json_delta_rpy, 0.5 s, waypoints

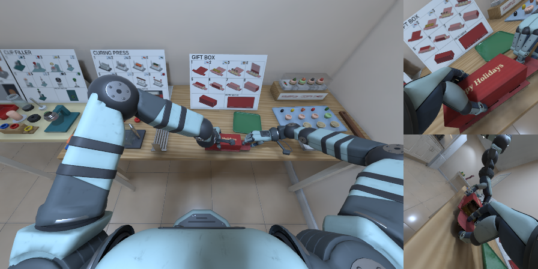R 476 -229 25, 2 47 -88, 4 88 47, 16, tips 13 19 104, 13 59 105, 5 37 62, -9 34 56. L 483 -88 54, -2 -31 -95, -100 5 0, 58, tips 12 -5 104, 17 -75 105, 3 -76 105, -10 -76 102. Base. Head 0 54. Camera 128 -3 606, 58 0 -82, 0 -100 0

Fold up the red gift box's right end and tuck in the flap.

{"right": {"position": {"x": 0.6, "y": -0.9, "z": -0.8}, "rotation": {"roll": -6.9, "pitch": 0.1, "yaw": 0.0}, "grip": 0.07, "thumb": {"thumb_x": 0.1, "thumb_y": 8.3, "thumb_z": -0.7}, "index": {"index_x": 0.7, "index_y": -10.8, "index_z": -1.4}, "middle": {"middle_x": 0.0, "middle_y": 0.0, "middle_z": -0.1}, "ring": {"ring_x": 0.0, "ring_y": 0.0, "ring_z": 0.1}}, "left": {"position": {"x": 0.1, "y": 0.3, "z": -3.1}, "grip": 0.54, "thumb": {"thumb_x": 2.1, "thumb_y": -42.9, "thumb_z": -10.9}, "index": {"index_x": -0.5, "index_y": 26.8, "index_z": -3.9}, "middle": {"middle_x": 0.1, "middle_y": 12.8, "middle_z": -2.1}, "ring": {"ring_x": -0.4, "ring_y": 6.1, "ring_z": -0.4}}}
